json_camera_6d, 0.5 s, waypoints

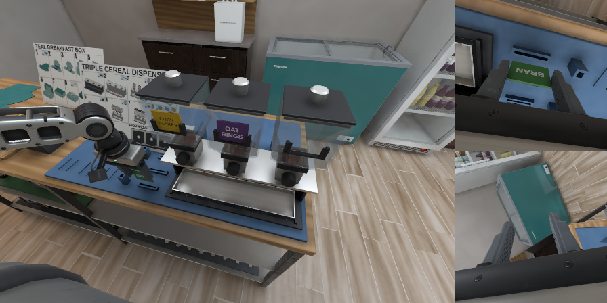R 437 -102 173, 53 -10 84, -33 89 31, 50. L -267 70 520, 5 63 77, -97 -16 19, 59. Base. Head 14 46. Camera 513, 0 -70 -72
{"right": {"position": [0.437, -0.102, 0.173], "rotation": [0.780, 0.442, -0.443, -0.326, 0.891, 0.315], "gripper": 0.050}, "left": {"position": [-0.267, 0.070, 0.520], "rotation": [-0.240, 0.760, -0.604, -0.970, -0.158, 0.186], "gripper": 0.059}, "base": [0.000, 0.000, 0.000], "head": [0.250, 0.802]}

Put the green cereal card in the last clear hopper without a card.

{"right": {"position": [0.437, -0.102, 0.173], "rotation": [0.780, 0.442, -0.443, -0.326, 0.891, 0.315], "gripper": 0.050}, "left": {"position": [-0.261, -0.106, 0.436], "rotation": [-0.230, 0.684, -0.692, -0.905, 0.111, 0.411], "gripper": 0.049}, "base": [0.000, 0.000, 0.000], "head": [0.248, 0.802]}
